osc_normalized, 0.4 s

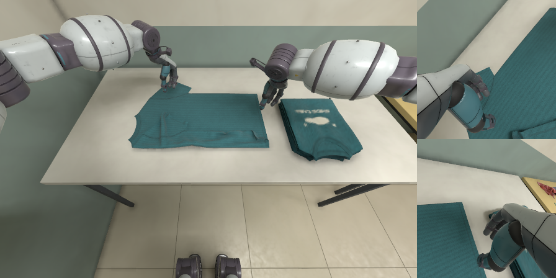R 737 -275 915, -12 13 -98, 66 -73 -17, 48, tips 21 24 153, 30 92 154, 6 92 155. L 858 206 916, -32 12 -94, -88 33 34, 47, tips 21 -24 153, 30 -92 155, 6 -92 155. Base. Head 0 56. Camera 183 0 1437, 56 0 -83, 0 -100 0

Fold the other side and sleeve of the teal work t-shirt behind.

[0.089, 0.023, -0.012, -0.015, -0.013, -0.015, 0.19, 0.000, 0.000, 0.000, 0.000, 0.000, 0.000, 0.000, 0.000, 0.000, 0.084, 0.017, -0.013, 0.000, -0.043, 0.084, 0.19, 0.000, 0.000, 0.000, 0.000, 0.000, 0.000, 0.000, 0.000, 0.000, 0.000, 0.000, 0.000, 0.000, 0.000]
